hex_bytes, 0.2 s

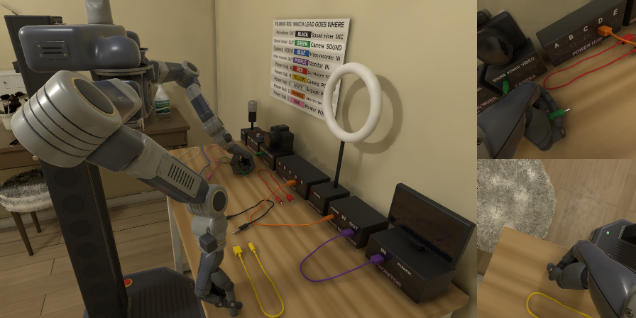R -3 542 423, 69 71 -16, -72 64 -25, 0, tips 30 55 118, 19 40 121, 6 45 63, -10 43 56, -22 42 51. L 23 571 1059, 4 97 -25, -94 -5 -32, 3, tips 17 -33 107, 18 -57 108, 7 -44 74, -10 -40 66, -21 -39 60. Base. Camera 567, 0 43 91, 100 0 0

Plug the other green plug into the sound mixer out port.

800800800800800800FFF800800800800800800800800800800800800800800800800800800800800800FEB80C7E37F780A8157F98017FC7E18018007DA80A7FF7D9800800800
